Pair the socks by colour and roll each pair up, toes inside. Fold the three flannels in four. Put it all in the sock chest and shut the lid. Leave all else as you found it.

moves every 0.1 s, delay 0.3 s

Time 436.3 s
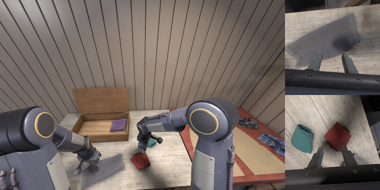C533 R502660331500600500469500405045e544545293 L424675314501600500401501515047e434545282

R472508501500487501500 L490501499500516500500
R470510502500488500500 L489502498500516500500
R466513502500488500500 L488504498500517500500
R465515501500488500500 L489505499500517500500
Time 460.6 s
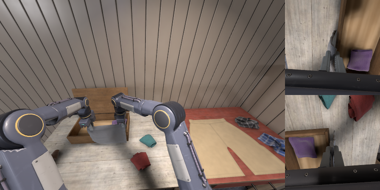C533 R466640360500600500507500400006e524561309 L412644356500600500493500600009e421551286

hold
hold
hold
hold
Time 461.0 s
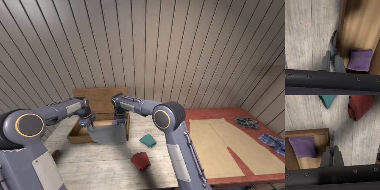C533 R466640360500600500507500400006e524561309 L412644356500600500493500600009e421551286

hold
hold
hold
hold
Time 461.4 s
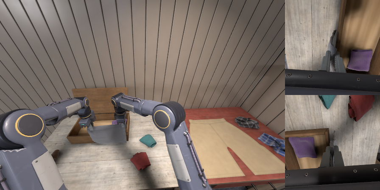C533 R466640360500600500507500400006e524561309 L412644356500600500493500600009e421551286

hold
hold
R501502499 L501502499
R501507499 L501506498
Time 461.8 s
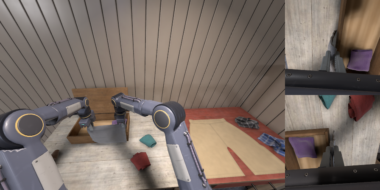C533 R466640360500600500507500400006e524561309 L412644356500600500493500600009e421551286

R502512498 L500511497
R502516496500500499500 L500515495
R502517494e494503500 L501517493501499500500
R501517493 L501517492
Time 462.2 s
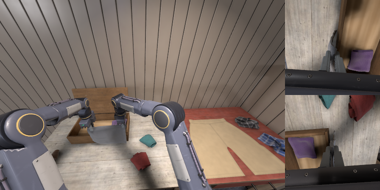C533 R466642360499600500507500400006e523562309 L412646356500600500493500600009e420551286

R502516490501500500500 L502516490501500500500
R502517487502500500500 L502516487502500500500
R502516484 L502515484
R503515482502500500500 L502515482502500501500
